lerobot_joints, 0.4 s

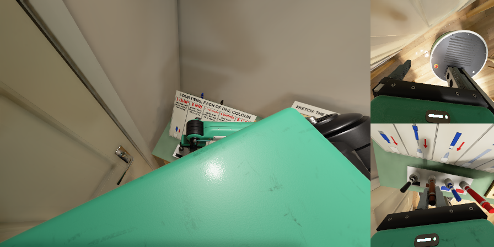R joints 15 42 -60 118 -147 87 -91, 346 -185 923, 0 0 -100, -46 -89 0, 17. L joints -36 24 -19 95 8 -53 25, 130 289 706, 0 0 -100, 0 -100 0, 110. Torso joints 901. Base. Head -26 60. Camera 111 -29 1675, 45 -22 -87, -43 -90 0
{"right_j1.pos": 15.1, "right_j2.pos": 42.0, "right_j3.pos": -59.9, "right_j4.pos": 117.7, "right_j5.pos": -146.9, "right_j6.pos": 87.1, "right_j7.pos": -90.6, "right_grip.pos": 16, "left_j1.pos": -35.8, "left_j2.pos": 24.0, "left_j3.pos": -19.5, "left_j4.pos": 94.7, "left_j5.pos": 8.2, "left_j6.pos": -53.0, "left_j7.pos": 24.9, "left_grip.pos": 100, "t1.pos": 901.5, "forward.pos": 0.0, "left.pos": 0.0, "turn_left.pos": 0.0, "pan.pos": -25.8, "tilt.pos": 60.2}

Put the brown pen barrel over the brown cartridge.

{"right_j1.pos": 14.7, "right_j2.pos": 41.6, "right_j3.pos": -59.4, "right_j4.pos": 117.3, "right_j5.pos": -147.0, "right_j6.pos": 87.5, "right_j7.pos": -88.7, "right_grip.pos": 0, "left_j1.pos": -35.8, "left_j2.pos": 24.0, "left_j3.pos": -19.5, "left_j4.pos": 94.7, "left_j5.pos": 8.2, "left_j6.pos": -53.0, "left_j7.pos": 24.9, "left_grip.pos": 100, "t1.pos": 901.4, "forward.pos": -0.2, "left.pos": 0.0, "turn_left.pos": 0.0, "pan.pos": -25.8, "tilt.pos": 60.2}
